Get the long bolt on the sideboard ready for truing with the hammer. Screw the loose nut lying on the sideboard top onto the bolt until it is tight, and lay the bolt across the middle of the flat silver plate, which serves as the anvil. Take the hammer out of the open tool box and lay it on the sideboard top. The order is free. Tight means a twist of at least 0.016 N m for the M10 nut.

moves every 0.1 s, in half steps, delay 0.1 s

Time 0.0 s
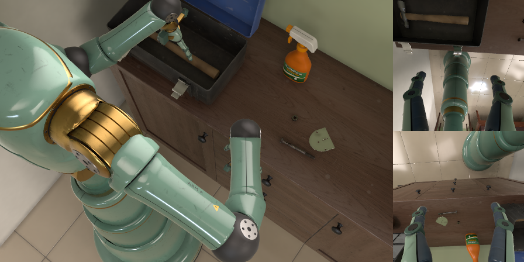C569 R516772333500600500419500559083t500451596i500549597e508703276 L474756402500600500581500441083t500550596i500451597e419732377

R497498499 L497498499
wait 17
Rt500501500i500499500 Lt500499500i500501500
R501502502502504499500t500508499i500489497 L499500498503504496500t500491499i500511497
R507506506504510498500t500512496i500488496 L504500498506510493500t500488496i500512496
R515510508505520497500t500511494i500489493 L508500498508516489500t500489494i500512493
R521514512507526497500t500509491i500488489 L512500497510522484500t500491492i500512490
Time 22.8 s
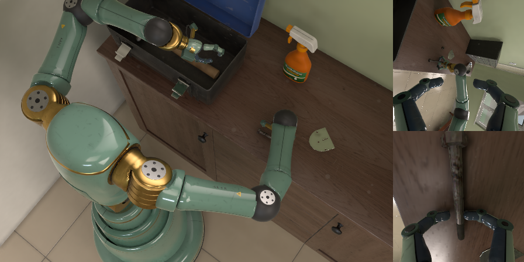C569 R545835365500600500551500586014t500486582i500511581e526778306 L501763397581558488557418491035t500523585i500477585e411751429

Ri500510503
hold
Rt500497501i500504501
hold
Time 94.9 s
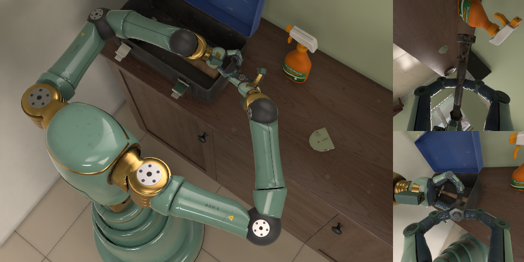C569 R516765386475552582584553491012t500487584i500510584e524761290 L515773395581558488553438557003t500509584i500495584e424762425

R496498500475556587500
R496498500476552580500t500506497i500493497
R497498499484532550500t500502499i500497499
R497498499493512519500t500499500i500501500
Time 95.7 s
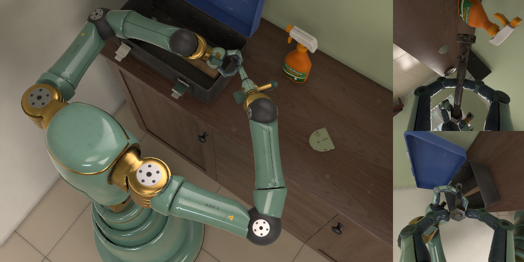C569 R516765386476552582526585453020t500483585i500514584e524761290 L515773395581558488553438557003t500509584i500495584e424762425

hold
Rt500501500i500501500
R497498499502496495500
R497498499512476464500
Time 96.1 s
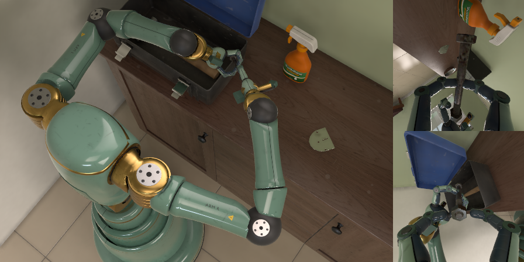C569 R516765386476552582527585454026t500481584i500518584e524761290 L515773395581558488553438557003t500509584i500495584e424762425

R496498500521456428500
R496498500525446413500e503496501
R497498499525444413500
R497498499525444413500
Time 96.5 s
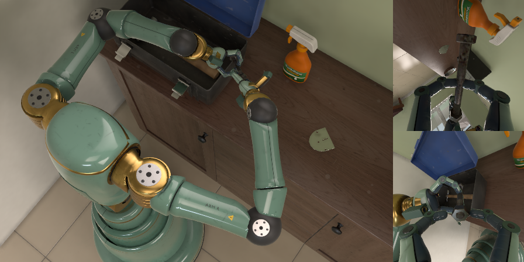C569 R516765386476552582577562483026t500481585i500518584e524760290 L515773395581558488553438557003t500509584i500495584e424762425

R497500499526444410500
R496498500526444410500
R496498500527444412500
R497498499527442412500
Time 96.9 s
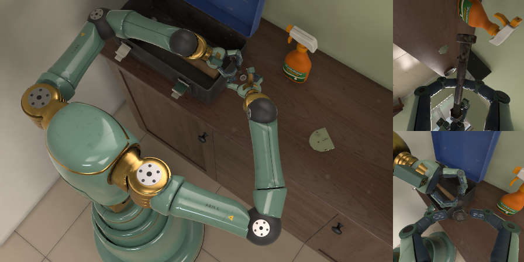C569 R516765386476552582596500528026t500481585i500518584e524761290 L515773395581558488553438557003t500509584i500495584e424762425

R497498499524444411500
R497498499524444411500
R496498500526444410500
R497498499526444410500
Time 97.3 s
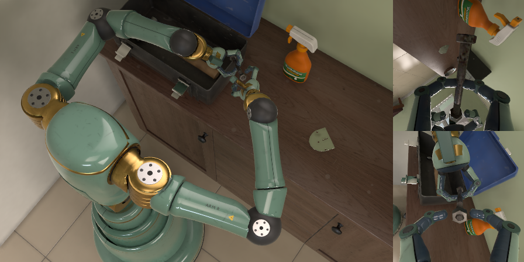C569 R516765386476552582555438556026t500481585i500518584e524761290 L515773395581558488553438557003t500509584i500495584e424762425

R497498499524444411500
R497498499525444413500
R496498500527442412500
R497498499526444410500
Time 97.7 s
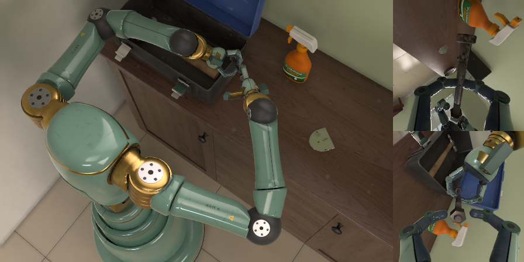C569 R516765386476552582480415548026t500481585i500518584e524762291 L515773395581558488553438557003t500509584i500495584e424762425

R497498499524444411500e503496505
R496498500524444411500
R496498500526444410500
R497500499526444410500
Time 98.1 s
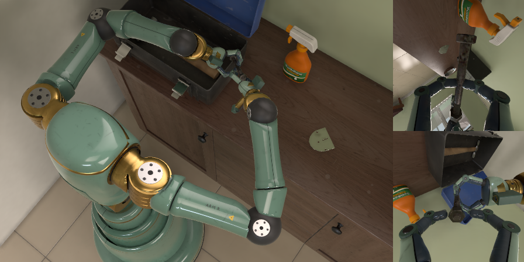C569 R516765386476552582417445511026t500481585i500518584e524762291 L515773395581558488553438557003t500509584i500495584e424762425

R497498499524444411500
R497498499524444411500
R496498500526444410500
R496498500527444412500
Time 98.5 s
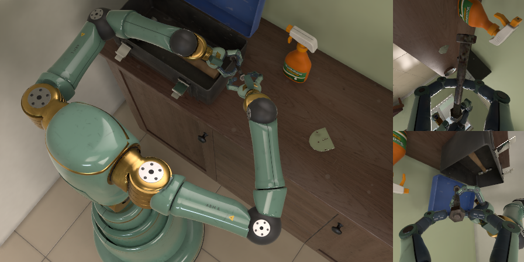C569 R516765386477552582406510467026t500481585i500518584e524762291 L515773395581558488553438557003t500509584i500495584e424762425

R497498499523446418500t500505500i500495501
R497498499514466449500
R496498500505488482500i500495500
Rt500502500i500495500
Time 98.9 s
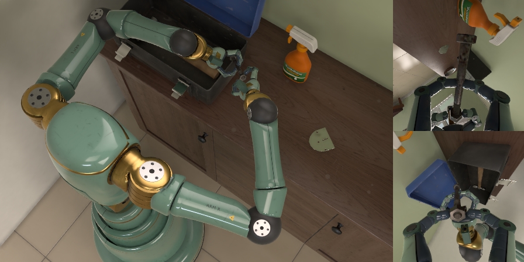C569 R516765386476552582436554446018t500486585i500515585e524763291 L515773395581558488553438557003t500509584i500495584e424762425

R497498499498506505500t500502500i500495500
R497498499490524536500t500498500i500495500
R497498499480544569500t500500499i500497498
R497498499476554584500t500504497i500494495
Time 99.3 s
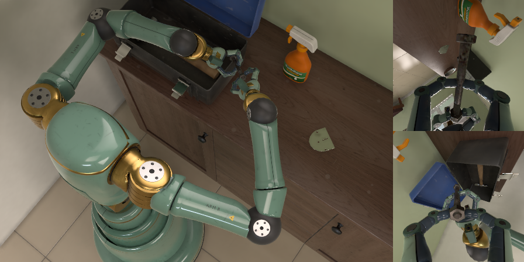C569 R516765386476552582421539453015t500485585i500511586e524763291 L515773395581558488553438557003t500509584i500495584e424762425

R496498500475556587500t500508495i500491493
R496498500476556589500t500507496i500492495
R497498499476556589500t500508496i500490495
R497498499473556588500t500507497e502494499
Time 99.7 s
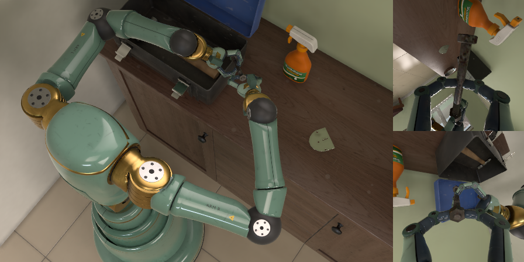C569 R516765386476552582405472490012t500487583i500510584e524763291 L515773395581558488553438557003t500509584i500495584e424762425

R497498499473556588500
R497498499476558589500
R496500497476558589500
R496498497475556587500
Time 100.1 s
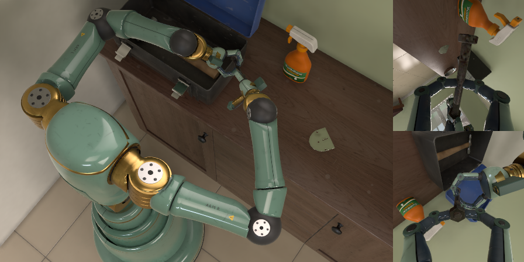C569 R516765386477552582448422535012t500487584i500510584e524762291 L515773395581558488553437557003t500509584i500495584e424762425

R497498499475556587500
R497498499476556589500
R496498500476556589500
R496498500475556587500
